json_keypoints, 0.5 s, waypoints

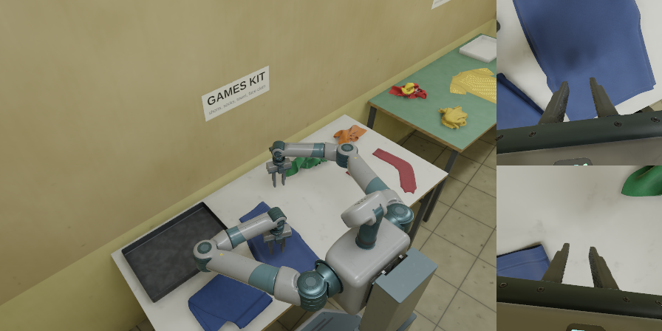R 746 -194 101, 0 0 -100, -38 -92 0, 40. L 426 97 98, 0 -1 -100, -42 -91 0, 43. Base. Camera -324 732 1625, 59 -40 -70, -61 -79 -6
{"right": {"points": [745.7, -194.1, 221.4, 757.1, -166.4, 101.4, 734.1, -221.7, 101.4]}, "left": {"points": [425.7, 97.6, 217.7, 412.5, 68.6, 97.8, 439.0, 125.4, 97.6]}, "base": [0.0, 0.0, 0.000]}

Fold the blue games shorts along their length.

{"right": {"points": [737.7, -142.9, 220.1, 728.6, -100.3, 100.9, 742.8, -181.4, 99.3]}, "left": {"points": [558.9, 87.0, 216.5, 528.3, 55.9, 97.6, 584.6, 114.8, 95.6]}, "base": [0.0, -0.1, 0.000]}
